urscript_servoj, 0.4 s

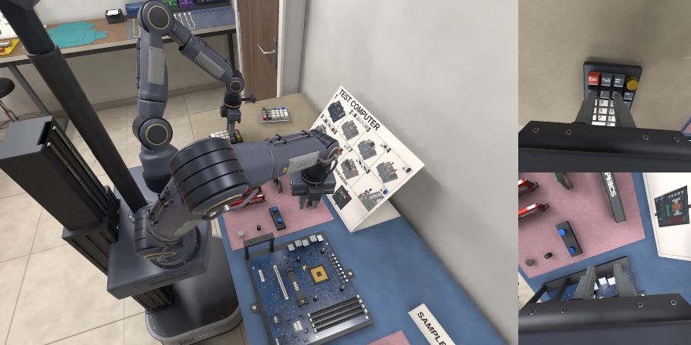R joints 8 26 20 98 -31 65 -49, 463 -198 132, 0 0 -100, 97 -25 0, 29. L joints 19 19 5 116 -29 55 8, 341 311 49, -19 0 -98, 1 -100 0, 28. Torso joints 505. Base. Camera 206 -588 770, 18 64 -74, 95 -30 -2
servoj([0.1312, 0.4506, 0.3512, 1.7067, -0.5469, 1.1411, -0.8574]) # right
rq_move(189) # right
servoj([0.3259, 0.3370, 0.0922, 2.0265, -0.5084, 0.9535, 0.1387]) # left
rq_move(191) # left
set_torso([0.505])
set_base([0.000, 0.000, 0.0000])

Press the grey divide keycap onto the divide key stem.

servoj([0.3637, 0.3165, 0.0777, 2.0157, -0.5035, 0.9619, 0.0761]) # left
set_base([0.000, 0.000, 0.0001])
